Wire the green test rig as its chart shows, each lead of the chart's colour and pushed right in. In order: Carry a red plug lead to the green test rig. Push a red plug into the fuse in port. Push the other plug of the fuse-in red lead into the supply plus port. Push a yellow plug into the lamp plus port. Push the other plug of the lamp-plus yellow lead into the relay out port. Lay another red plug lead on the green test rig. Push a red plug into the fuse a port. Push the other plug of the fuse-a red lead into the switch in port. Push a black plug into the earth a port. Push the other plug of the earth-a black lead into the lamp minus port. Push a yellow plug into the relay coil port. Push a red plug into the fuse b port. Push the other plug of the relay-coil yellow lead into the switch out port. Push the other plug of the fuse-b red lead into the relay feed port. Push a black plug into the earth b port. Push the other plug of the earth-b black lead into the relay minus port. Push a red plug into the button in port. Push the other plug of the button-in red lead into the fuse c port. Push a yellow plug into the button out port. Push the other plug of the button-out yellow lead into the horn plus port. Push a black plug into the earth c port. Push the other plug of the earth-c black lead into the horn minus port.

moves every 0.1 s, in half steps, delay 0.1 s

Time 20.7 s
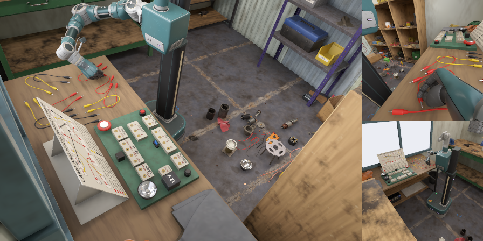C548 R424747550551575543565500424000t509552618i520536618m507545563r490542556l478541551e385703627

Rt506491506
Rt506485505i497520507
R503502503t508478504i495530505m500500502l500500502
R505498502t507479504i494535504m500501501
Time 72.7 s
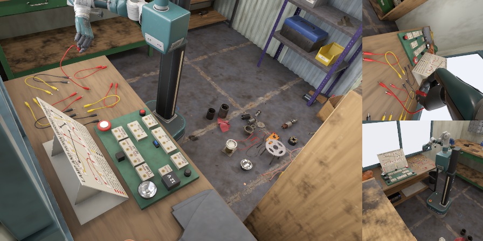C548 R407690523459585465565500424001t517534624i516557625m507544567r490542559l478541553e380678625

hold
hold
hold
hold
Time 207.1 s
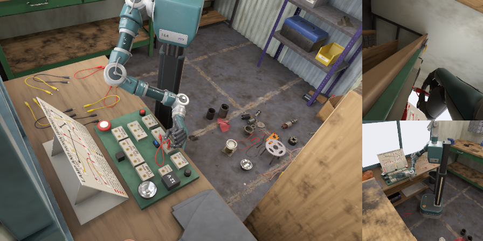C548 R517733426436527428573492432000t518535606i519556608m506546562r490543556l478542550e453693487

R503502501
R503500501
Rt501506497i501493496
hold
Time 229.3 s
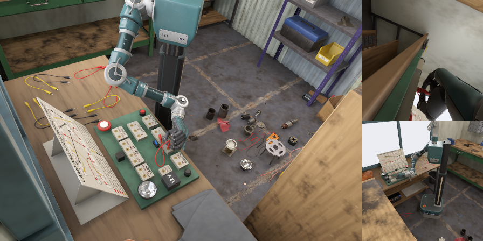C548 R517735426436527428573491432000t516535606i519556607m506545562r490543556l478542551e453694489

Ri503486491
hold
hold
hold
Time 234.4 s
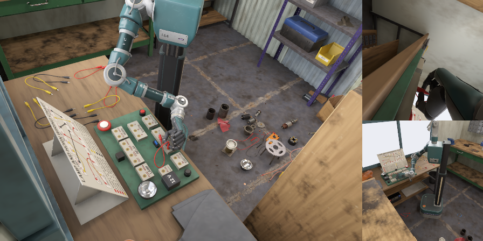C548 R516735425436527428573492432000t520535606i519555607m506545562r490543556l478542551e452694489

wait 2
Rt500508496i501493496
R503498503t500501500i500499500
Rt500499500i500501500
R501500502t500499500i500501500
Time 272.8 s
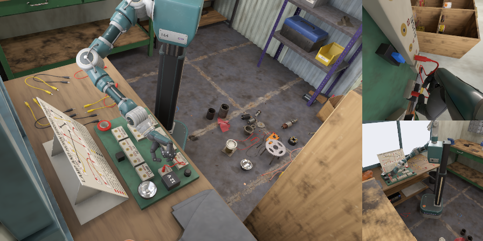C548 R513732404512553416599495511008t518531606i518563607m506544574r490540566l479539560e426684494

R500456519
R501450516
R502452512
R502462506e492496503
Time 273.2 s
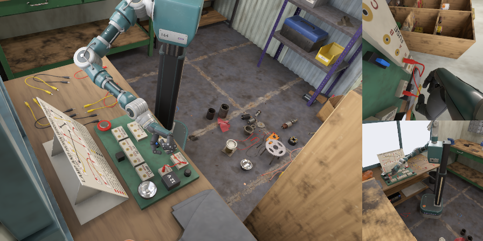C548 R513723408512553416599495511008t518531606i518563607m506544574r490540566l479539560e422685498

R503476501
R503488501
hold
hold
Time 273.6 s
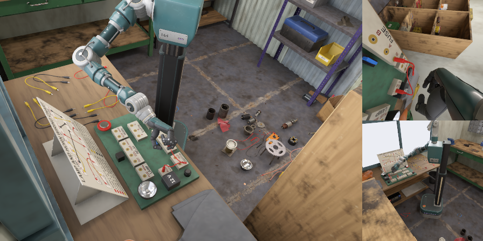C548 R513718408512553416599495511008t518531606i518563607m506544574r490540566l479539560e422685498

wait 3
R503500501
hold
hold
R501492508504504501500
R497482516508508499500
R491468529515512499500
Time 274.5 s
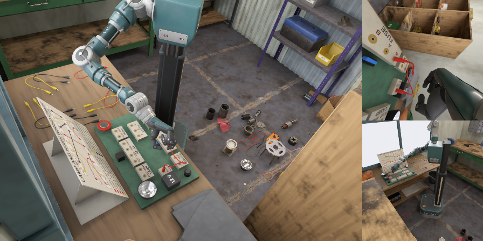C548 R512718409511554416599495510008t518531606i518563607m506544574r490540566l479539560e422685498

R485456537521516499500
R479448543525522500500
R476448546530524500500
R474452549530524500500
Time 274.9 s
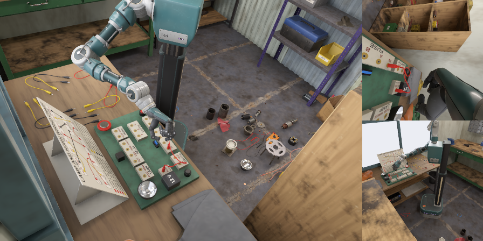C548 R509711416503564424600494499008t518531606i518563607m506544574r490540566l479539560e420686501

R472454548530524500500
R468460549530524500500
R463464546530524500500
R455474547529524499500
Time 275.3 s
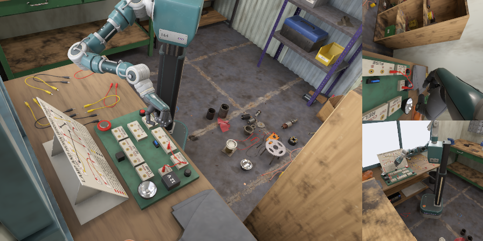C548 R502702426492579439598496481008t518531606i518563607m506544574r490540566l479539560e416683502

R450482547527524497500
R447492548525524494500
R446500546521526488500
R438502547518530485500
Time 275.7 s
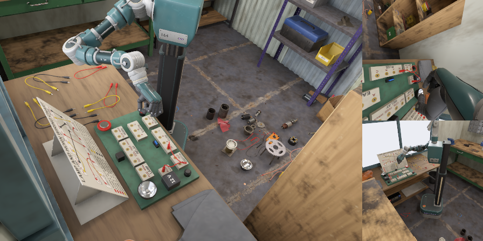C548 R490698437485590459592498461008t518531606i518563607m506544574r490540566l479539560e408679509

R431502547516530486500
R424502549516530484500
R420504550516530484500
R417504554516530486500
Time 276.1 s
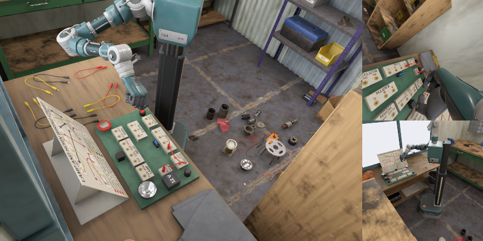C548 R477699446488595471583494444008t518531606i518563607m506544574r490540566l479539560e400677520

R415506554516528486500
R416506552518528483500
R416508550518530483500
R417506549516530486500
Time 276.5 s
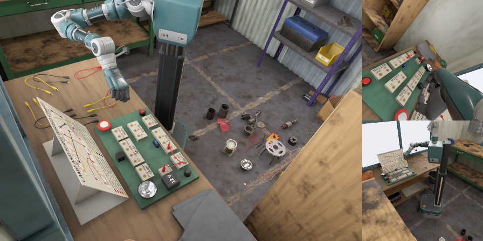C548 R459701458494599485569493428008t518531606i518563607m506544574r490540566l479539560e390667541

R417506549516530486500
R417504549516530484500
R416504552516530484500
R416504552516528484500
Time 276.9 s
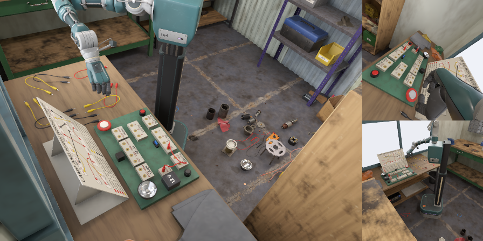C548 R440702469505600498548495413008t518531606i518563607m506544574r490540566l479539560e386641564

R416506552516528484500
R417510554509530484500e523410556
R416512556504530486500
R412518558501532485500
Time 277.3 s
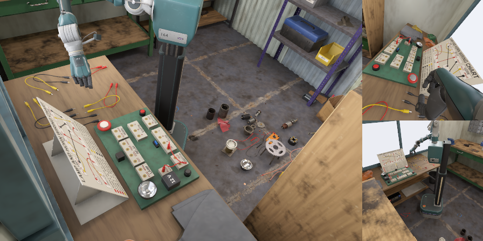C548 R425703479515599504532499405008t518531606i518563607m506544574r490540566l479539560e389626573

R407528557501532485500
R403534556499532485500
R400538555499530485500
R402542553501530485500
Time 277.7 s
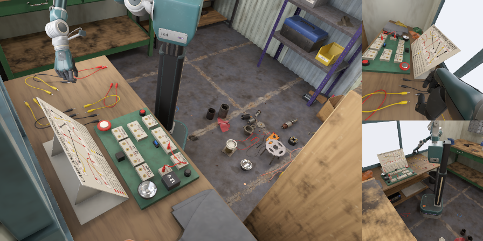C548 R406708491526596499509497400008t518531606i518563607m506544574r490540566l479539560e394619584

R404546552501530485500e507546532
R410548552501530485500e507556532
R418550551500530487500e506562530
R430554549502530487500e506560525
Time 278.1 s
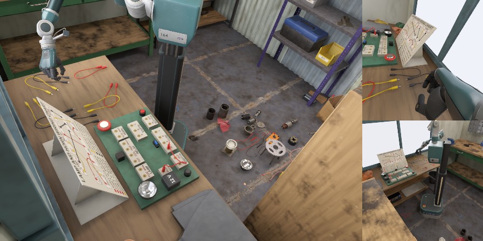C548 R386718501536593492487497401008t518531606i518563607m506544574r490540566l479539560e396628591

R440560546502530487500e504564518
R452564540499528485500
R462568532498524488500
R472578529497520491500e508582506
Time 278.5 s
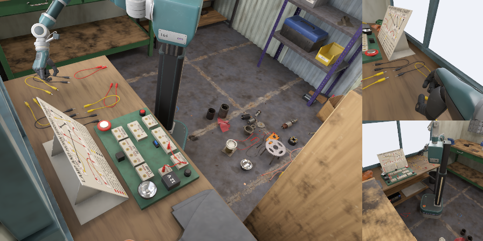C548 R372730510543589484466499406008t518531606i518563607m506544574r490540566l479539560e397640595

R477578527497516492500e522608516
R489564518496512495500e546634529
R499546509499508496500e555632524
R505530502e546602512
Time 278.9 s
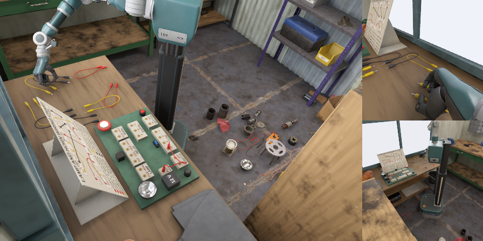C548 R367745516547585476455500410008t518531606i518563607m506544574r490540566l479539560e404665600

R502512499500502500500
hold
hold
hold
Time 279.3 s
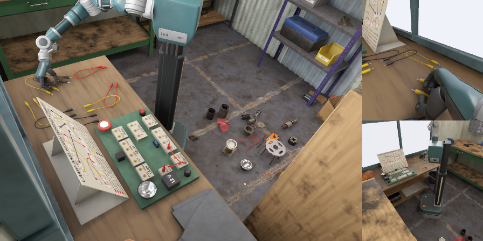C548 R368748516547585476454500411008t518531606i518563607m506544574r490540566l479539560e407671600

hold
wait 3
R501496497
hold
R502498499
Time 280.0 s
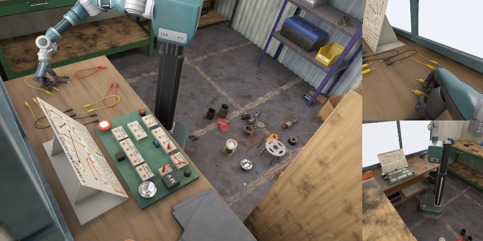C548 R367748515547585476454500411008t518531606i518563607m506544574r490540566l479539560e407671600

hold
hold
R504502499
R505504496500502500500e503514497
R505506496
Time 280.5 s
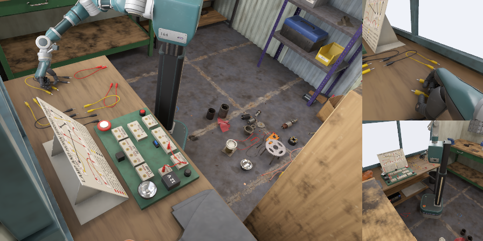C548 R368748515547585476454500411008t518531606i518563607m506544574r490540566l479539560e407671600

R506508498500502500500e508522497
R504510501e509524497
R502508499e511526494
R502506499
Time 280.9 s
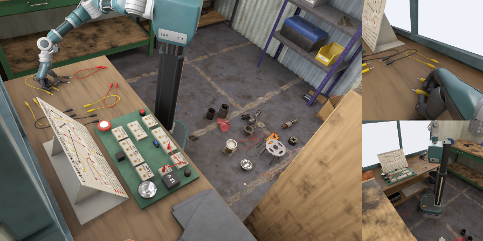C548 R368750515547585475453500412008t518531606i518563607m506544574r490540566l479539560e409675600

R502498499i500501501
hold
hold
hold
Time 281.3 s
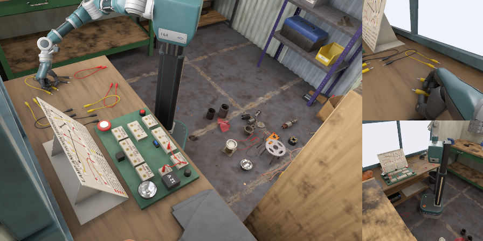C548 R368750515547585475453500412008t518531606i518563608m506544574r490540566l479539560e410676600

hold
hold
hold
Rt500503500i500496500
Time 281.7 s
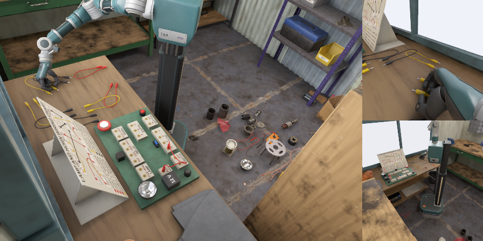C548 R368750515547585475453500412008t518531606i518564608m506544574r490540566l479539560e410676600

Rt500505500i500495500
Ri501495500
Ri501495500
Ri501495500
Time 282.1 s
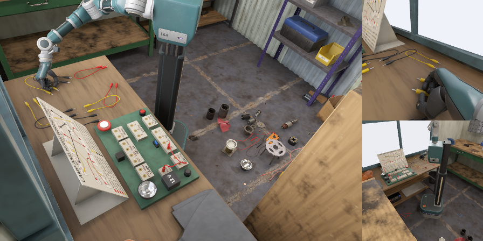C548 R368750515547585475453500412001t518535606i519558608m506544574r490540566l479539560e410676600

Rt500501500i500495500
Rt500500499i500498498m500500499
R504502499t500503497i500496496m500500497r500501498l500500498
Rt501507496i501494495r500500497
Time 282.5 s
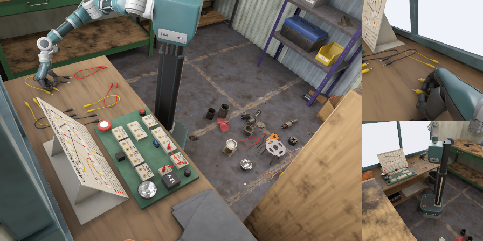C548 R368750515547585475453500412001t518534606i519556607m506544573r490540565l479539559e410676600

Ri501494497m500500497r500500497l501500497
Rt501508496i502493497m500500497r500500497
Rm500500497r500500497l501501497
Ri501493497m500500497r500500497
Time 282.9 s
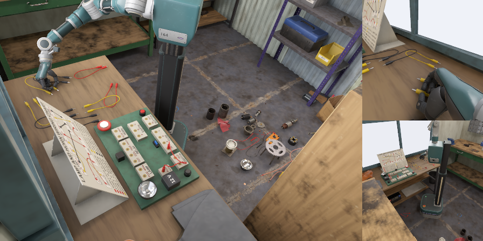C548 R368750515547585475453500412000t518534606i520555607m506544569r490540561l479539556e410676600

hold
Rm500500497r500501497l500500498
Rt500504499m500500497l500500498
Rt500500501i500500501m500501498l500501499
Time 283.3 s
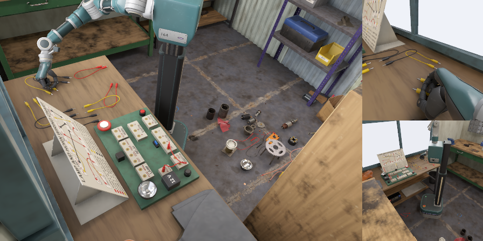C548 R368750515547585475453500412000t519539604i520551605m506544566r490540559l479540553e410676600

Rm500501500r499501500l500501500
Rt499501501i500499501m500500502r499501501l500500501
Rr500501502
Rm500499502l500500501
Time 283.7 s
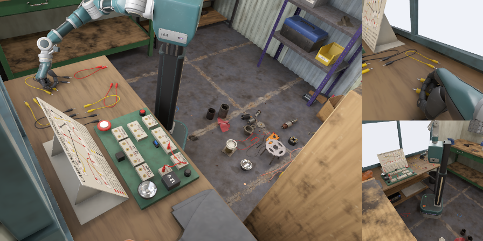C548 R368749515547585475453500412000t519538605i520550606m506544566r490541559l478540553e410676600

Ri500499500r500500501
hold
R502500499
hold
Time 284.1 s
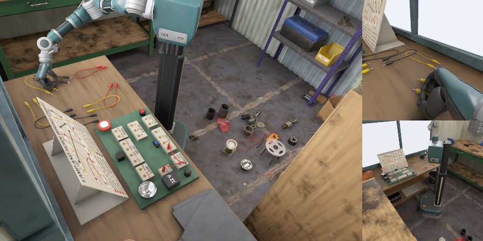C548 R368749515547585475453500412000t518538605i520550606m506543568r490542560l478541554e410676600

Rt500502499l501500501
Ri500498500
R502498499
Rt500503499
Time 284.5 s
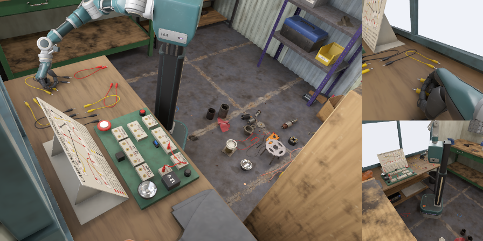C548 R368749515547585475453500412000t518538605i520550606m506543568r490542560l479541555e410676600

hold
Rt500504499i501497499l500500499
Rt500503499i500498499m500501499
Rt500501500i500500499m500500501l501500500
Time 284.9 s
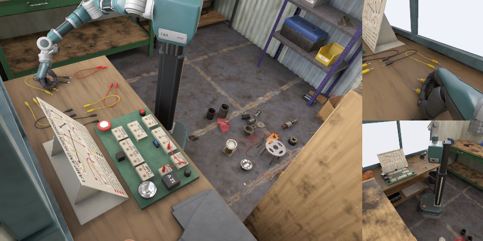C548 R368749515547585475453500412000t518539605i520550607m506544568r490541560l479541554e410675600

Rt500497500i499506500m500500502r500500502l501499502
Rt499492501i498512501l500499504
Rt499492501i498512501m500500502r500500502l500499504
Rt500494501m500500502r500500502l500499503
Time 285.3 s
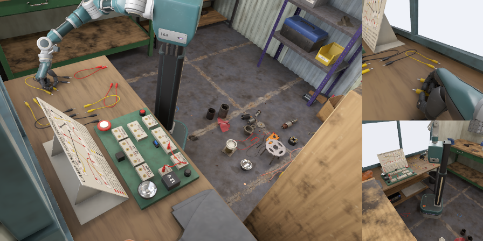C548 R368749515547585475453500412002t517534606i518559607m506544569r490541562l479539557e410675600

Rm500500502r500500502l500500502
Rm500500502r500500502
Rm500500502
Rm500500502r500499501
Rm500500502r500499501
hold
Rr500500501
hold
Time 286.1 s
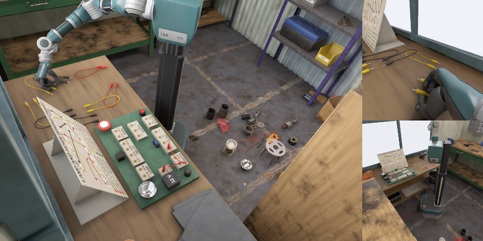C548 R368749515547585475453500412009t518530607i518564608m506543574r490541566l479539560e410675600

hold
R502502499
R503508501500504500500
R504512501500506500500
R502498499500500500500i500500501
R502496499502500499500
